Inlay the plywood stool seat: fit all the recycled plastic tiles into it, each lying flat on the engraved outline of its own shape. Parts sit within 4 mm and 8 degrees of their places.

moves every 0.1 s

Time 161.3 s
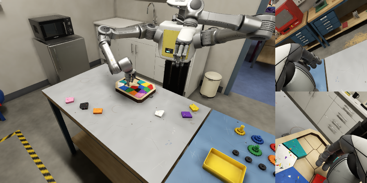C536 R491657490497600500526501597040t514523634i526579636m507579635r489544568e445580535 L555578422500600500542500591104t509510633i525388635m507387635r489387631e654547442

R541500447501465501500t499492500i500508500m500508500r500500503
R541500446500465500500i500507500m500507500r500500502e555500432
R542501446500465500500e563488437
R541500447500465500500e570480443
R539499446499465501500e570483453
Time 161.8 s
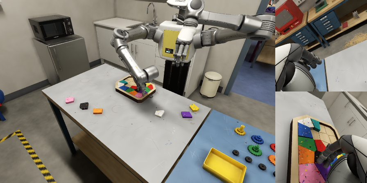C536 R510658464498600502469498595055t513515634i526587636m507587635r489544571e475577500 L555578422500600500542501591104t509510633i525388635m507387635r489387631e654547442

R537499446499465501500
R536500447499465500500
R537501447499465500500
R537501448499465500500
R534506455499469500500
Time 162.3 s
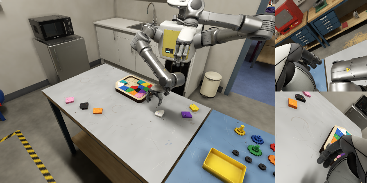C536 R532659433498600502416497554055t513515634i526587636m507587635r489544571e509577485 L555578422500600500542500591104t509510633i525388635m507387635r489387631e654547442

R527511463498475500500
R516515477498484500500
R506515490498492500500
R501510497
hold
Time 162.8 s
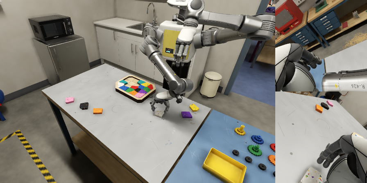C536 R538665424498600501407497536055t513515634i526587636m507587635r489544571e523583482 L555578422500600500542501591104t509510633i525388635m507387635r489387631e653547442

hold
R499499502
R499501502
R498507502
R498513502
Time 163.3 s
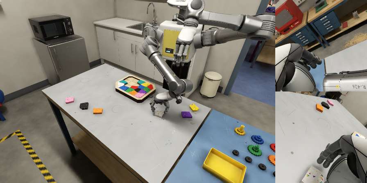C536 R538667424498600500407498536055t513515634i526587636m507587635r489544571e523584482 L555578422499600500542501591104t509510633i525388635m507387635r489387631e654547442

R499513501
R500509501
R500504502
hold
hold
hold
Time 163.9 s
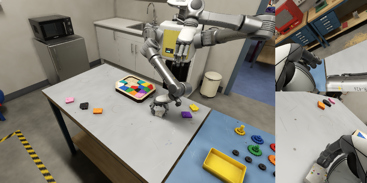C536 R538671424498600500407498536055t513515634i526587636m507587635r489544571e524587482 L555578422499600500542501591104t509510633i525388635m507387635r489387631e654547442

hold
hold
R499499502
R498498503
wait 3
Rt501503500i500498500m500498500
Rt501506500i500495500m500495500
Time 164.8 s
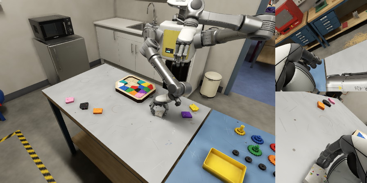C536 R538671425498600500407498536055t513515634i526586636m507586635r489544571e523586482 L555578422499600500542501591104t509510633i525388635m507387635r489387631e654547442

Ri500495500
Rt501505500i500494500m500495500
Rt501504500i500494500m500495500
Rt500499500i500497500m499500500
Rt500505499i500497499m500499499
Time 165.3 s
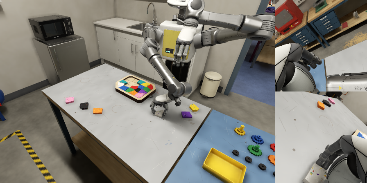C536 R538671425498600500407498536045t513519634i526580636m507581636r489544571e523586482 L555578422499600500542501591104t509510633i525388635m507387635r489387631e654547442

Rt501512498i499496499m500496499r500500497
Rt501517497i499494498m500493498
Rt501515498r500500497
R500498502t501515497i499492498m499492498r500500497
R500490501t501514497r500500497
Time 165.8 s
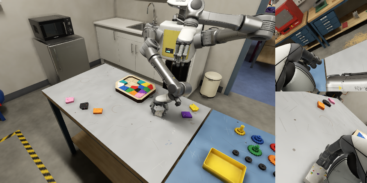C536 R538671425498600500407498536043t514521634i525580635m507581635r489544567e523586482 L555578422499600500542501591104t509510633i525388635m507387635r489387631e654547442

R499481502500498500500t501514497r500500497
R495470510499491499500t501515497i500492499r500501497
R490465519499483499500t501515497r500501497
R485471531499472498500t501515497r500501497
R482484541499462498500t501515497
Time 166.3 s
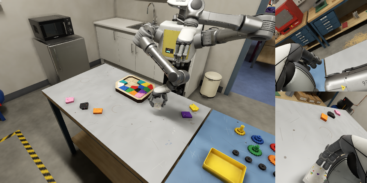C536 R534658431499600498401499512042t514521634i526579635m506580635r489545562e510569485 L555578422499600500542501591104t509510633i525388635m507387635r489387631e653547442

R480493546499456499500t501515498m500493499r500501498
R479497547499454499500t501515498
R478499547498454499500t501515497r500502499
R477499549497454500500t501515497i499493499m500493498
R477499549497455500500t501515497e451478542
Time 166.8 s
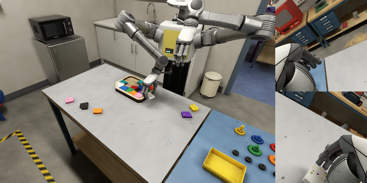C536 R523656454503600494425498434043t514521634i526579635m507580635r489547560e482550502 L555578422499600500542501591104t509510633i525388635m507387635r489387631e654547442

R479499548497455500500t501515497e450482548
R479499547497454501500t501515497e449487555
R479499548496454501500t501515497e445496566
R479499548495455501500t501515497e439508580
R478500548495455501500t501515497e444515590
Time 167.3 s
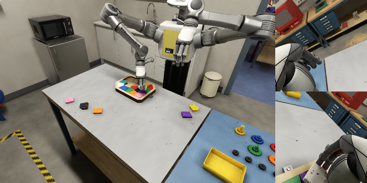C536 R513656479508599491499491400042t514521634i526579635m507580635r489547560e454546534 L555578422499600500542501591104t509510633i525388635m507387635r489387631e654547442

R477501547494455502500t501515497e461509585
R477501545494456502500t501515497e483494564
R481501539495461502500t501515497e499484535
R485503531496468502500t501515497e507481509
R489506519497479501500t501515497e506488495
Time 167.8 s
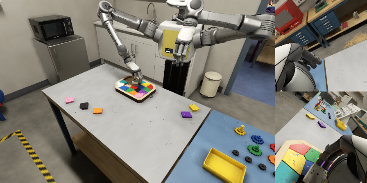C536 R503657500511598486567483427042t514521634i526579635m507580635r489547560e445544564 L555578422500600500542501591104t509510633i525388635m507387635r489387631e654547442

R493510511500488501500t501515497e503497490
R496508504t501515497e502501490
R498503501501499500500t501515497e502500492
R500499500t501515497e501499494
Rt501515497e501500496
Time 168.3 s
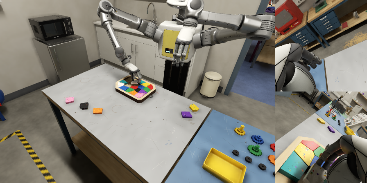C536 R501660503512598487574482435042t514521634i526579635m507580635r489547560e445543562 L555578422500600500542501591104t509510633i525388635m507387635r489387631e654547442

Rt501515497
Rt501515497
Rt501515497
Rt501515497
R501499500t501515497
R502500499t501515497
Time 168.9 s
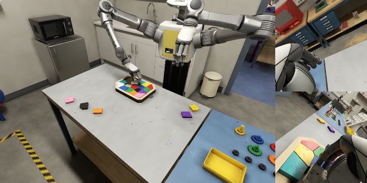C536 R501660503512598488574483435042t514521634i526579635m507580635r489547560e445543562 L555578422500600500542501591104t509510633i525388635m507387635r489387631e654547442

Rt501515497
Rt501515497
Rt501515497
Rt501515497
R501499501498500500500t501515497
R500501502496501499500t501515497
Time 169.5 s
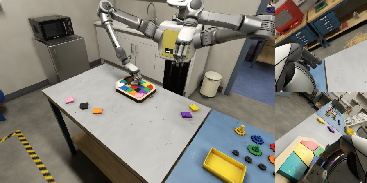C536 R501660503512598487574482435042t514521634i526579635m507580635r489547560e445544562 L555578422500600500542501591104t509510633i525388635m507387635r489387631e654547442

R499502503495502499500t501515498
R499502503t501515498e495510506
R501504501t501515497e497507497
R501510499t501515497e496511494
R501512500t501515497e496514495
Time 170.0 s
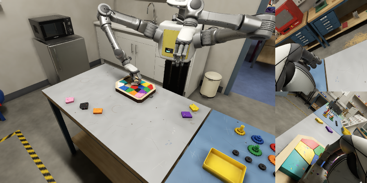C536 R501662503513598482573479435042t514521634i526579635m507580635r489547560e442550566 L555578422500600500542501591104t509510633i525388635m507387635r489387631e654547442

R501507501t501515497e497509497
R502502501t501515497e499506497
R505500499t501515497e499504496
R506500498t501515497e500504494
Rt501515497e500502495
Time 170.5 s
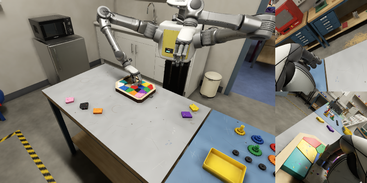C536 R502665502513598482573479435042t514521634i526579635m507580635r489547560e441553565 L555578422500600500542501591104t509510633i525388635m507387635r489387631e654547442

Rt501515497
Rt501515497
Rt501515497
Rt501515497
Rt501512498i499494499m500494498
Rt500505500i500498500m500498500
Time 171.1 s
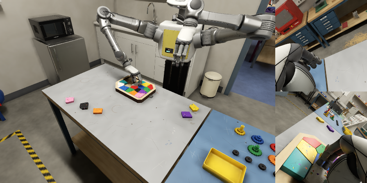C536 R502665502513598482573479435043t514521634i526579635m507580635r489547560e441553565 L555578422500600500542501591104t509510633i525388635m507387635r489387631e654547442

Rt500499500i500501500m500501500
hold
Ri500501500m500501500
Rt500499500i500501500m500501500
Rt500498500i500502500m500502500
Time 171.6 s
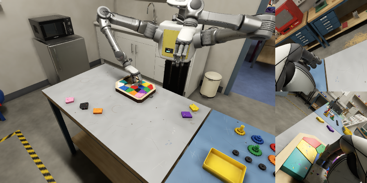C536 R502665502513598482573479435046t513519634i526581636m507582636r489547560e441553565 L555578422500600500542501591104t509510633i525388635m507387635r489387631e654547442

Ri500502500
Ri500502500r500498504
Rr500499505
R501498501r500499506
R502490501r500499506
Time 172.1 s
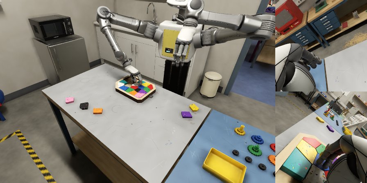C536 R502665502513598482573479435050t513517634i526583635m507584635r489546565e441553565 L555578422500600500542501591104t509510633i525388635m507387635r489387631e654547442

R502482499500502500500t500501500
R500481486503512500500r500498504
R498485471506523499500
R499489462507532498500
R501491460507538498500t500499500i500501500m500501500
